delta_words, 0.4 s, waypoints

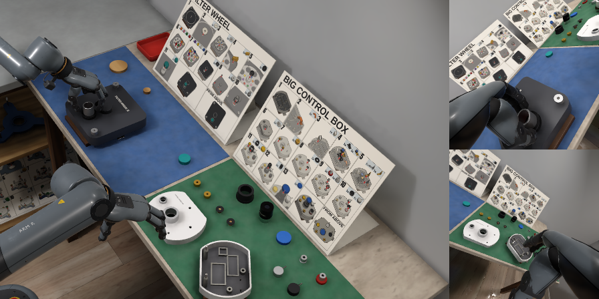R -115 1084 811, 0 100 0, 94 0 35, 96, tips 17 -13 122, 29 106 123, 6 107 125, -18 107 121. L -301 1231 1359, -1 100 0, -96 -1 -29, 42, tips 17 -17 124, 26 -76 125, 6 -76 124, -13 -40 66. Base. Camera 2180, 6 71 70, 100 -8 0

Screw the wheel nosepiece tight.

R right 0 L right 1 up 1 ccw 23 open 1t500500500i500500500m500500500r500500500 B500500500
